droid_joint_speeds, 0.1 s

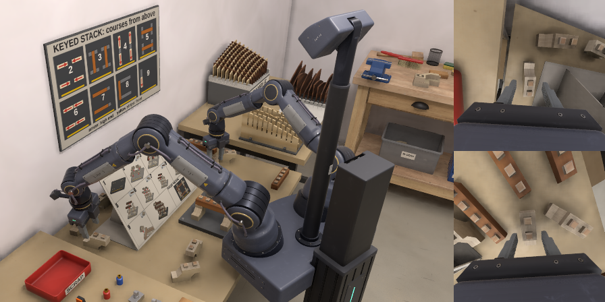R joints -8 66 -5 60 -19 57 19, 619 -130 52, 0 0 -100, -3 -100 0, 50. L joints 30 42 -19 74 12 54 -17, 467 518 90, 12 -18 -98, 54 -82 21, 54. Torso joints 534. Base. Camera -668 946 1105, 64 -57 -52, -63 -77 6

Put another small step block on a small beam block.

[0.02, 0.04, 0.00, -0.01, 0.00, -0.04, -0.01, 0.55, 0.00, 0.00, 0.00, 0.00, 0.00, 0.00, 0.00, 0.51, 0.000, 0.000, 0.000, 0.00]
